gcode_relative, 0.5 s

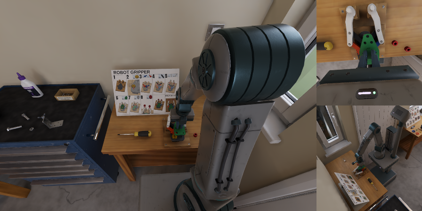R 389 12 101, 0 0 -100, -1 -100 0, 11. Base. Camera 3 146 682, 68 -3 -73, -5 -100 0

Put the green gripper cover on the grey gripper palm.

G91 G1 X-3.6 Y7.7 Z-10.2 A-0.3 B-0.1 C-0.1 S0.4
